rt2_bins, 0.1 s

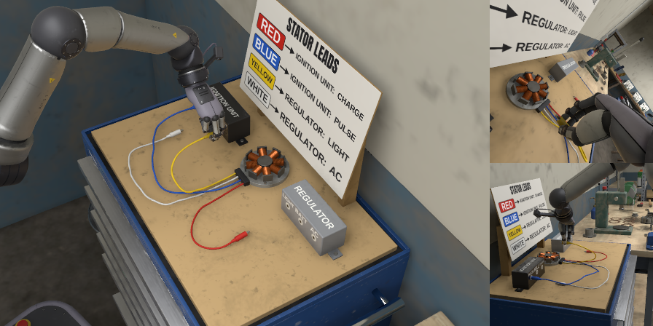R 474 -323 114, 0 1 -100, -26 -97 0, 5, tips 12 30 104, 21 48 105, 4 48 105, -8 36 47. Base. Camera -227 -1091 1067, 51 49 -71, 69 -72 0

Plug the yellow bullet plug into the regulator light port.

0 124 120 130 128 128 128 255 128 128 128 128 128 128 128 128 128 128 128 128 128 128 128
